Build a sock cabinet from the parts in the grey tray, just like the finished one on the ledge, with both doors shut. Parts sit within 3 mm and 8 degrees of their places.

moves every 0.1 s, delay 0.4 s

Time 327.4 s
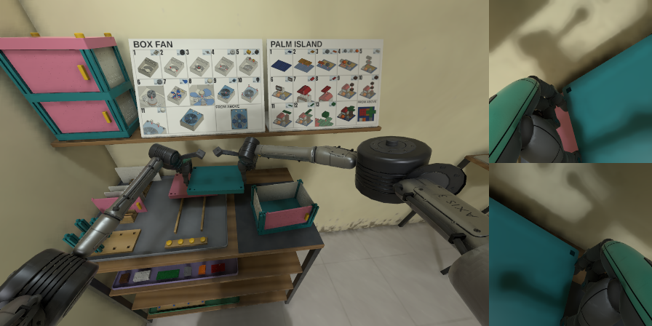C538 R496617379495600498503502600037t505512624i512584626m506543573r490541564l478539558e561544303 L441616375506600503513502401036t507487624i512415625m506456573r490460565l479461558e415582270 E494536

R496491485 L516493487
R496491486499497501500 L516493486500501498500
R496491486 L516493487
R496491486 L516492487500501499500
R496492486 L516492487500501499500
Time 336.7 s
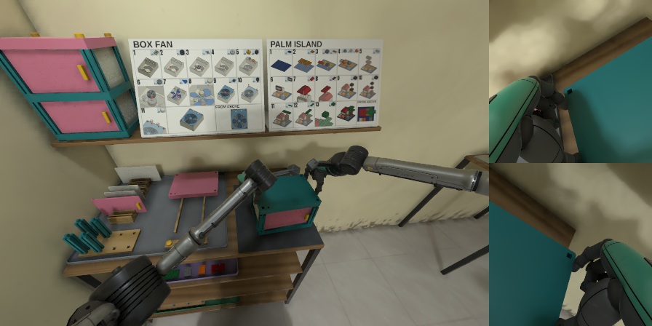C538 R561613362495600500490499599044t510507624i515588626m506543575r490541566l479539560e612538271 L507613352505600506523504403039t506489624i512412625m506456573r490460565l479461558e448588269 E494536

Rt516505500 L508499498
L508498499
hold
hold
hold
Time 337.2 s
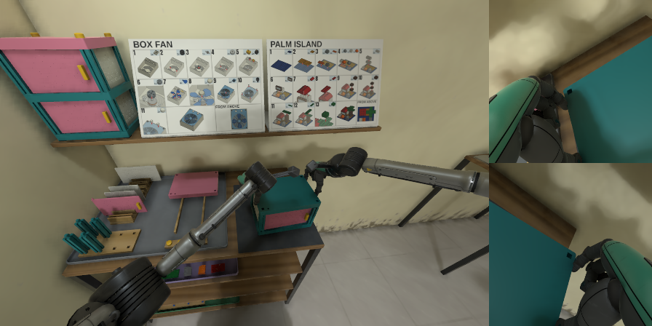C538 R561615362495600500490499599044t509507624i515587625m506543575r490541566l479539560e612538272 L507614352505600506523504403039t506489624i512412625m506456573r490460565l479461558e448588269 E494536

hold
R490499498 L509498499
R490500498t515504500 L508499499
R490501498 L508500498
R489501499i503496501 L509500498
R489501499t515504501 L509500499
R490501499t515505501 L508501499
R490502499
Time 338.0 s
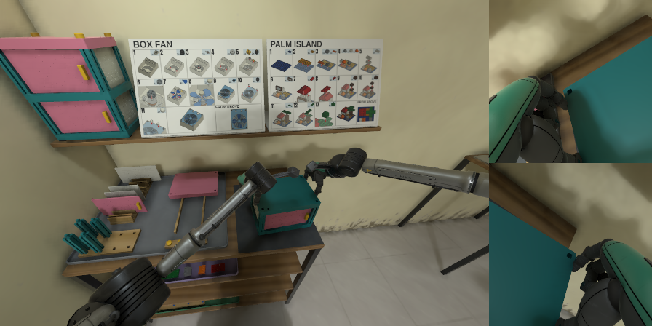C538 R561615362495600500490499599043t510507624i515588625m506543575r490541566l479539560e612538272 L507615352505600506523504403039t506489624i512412625m506456573r490460565l479461558e448589269 E494536

R491502499 L507501500
R490502498t513503501i502499500 L508501500
Rt512501501i501500500
Rt514500501
Rt515499500
